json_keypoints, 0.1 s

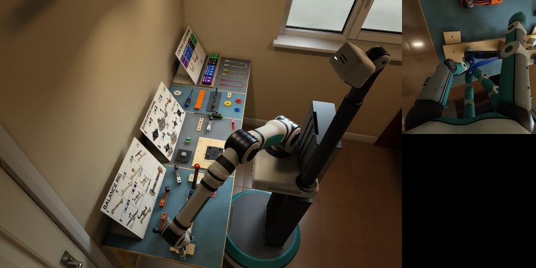R 440 446 140, 0 -34 -94, -82 -54 20, 9, tips 0 -12 146, 99 -32 141, 8 11 146, -8 11 146, -89 -29 145. Base. Camera 279 887 1378, 12 -64 -76, -98 -19 1
{"arm": {"points": [440.4, 486.6, 253.1, 451.9, 454.0, 137.3, 427.8, 438.2, 143.0], "thumb": [0.0, -11.8, 146.2], "index": [99.1, -32.0, 140.6], "middle": [7.9, 10.6, 146.0], "ring": [-7.5, 10.9, 146.2], "little": [-89.0, -29.3, 145.1]}, "base": [0.0, 0.0, 0.000]}

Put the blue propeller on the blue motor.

{"arm": {"points": [440.8, 485.8, 251.9, 448.4, 450.6, 137.0, 432.0, 439.9, 141.0], "thumb": [0.0, 2.2, 138.0], "index": [101.1, -32.7, 139.5], "middle": [1.5, -0.2, 139.0], "ring": [-0.4, -0.4, 138.9], "little": [-89.1, -29.4, 145.0]}}
